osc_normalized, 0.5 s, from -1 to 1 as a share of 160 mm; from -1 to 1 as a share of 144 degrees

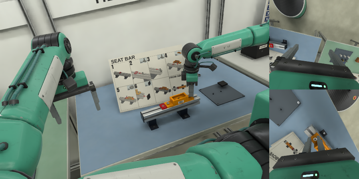R 563 25 974, 0 1 -100, -85 53 0, 20. L 419 534 1178, 0 0 -100, 0 100 0, 110. Base. Camera -79 482 1520, 81 -23 -54, -36 -92 -15

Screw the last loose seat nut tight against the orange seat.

[0.003, 0.047, -0.063, 0.000, 0.000, 0.000, 0.63, 0.000, 0.000, 0.000, 0.000, 0.000, 0.000, -1.00, 0.000, 0.000, 0.000]
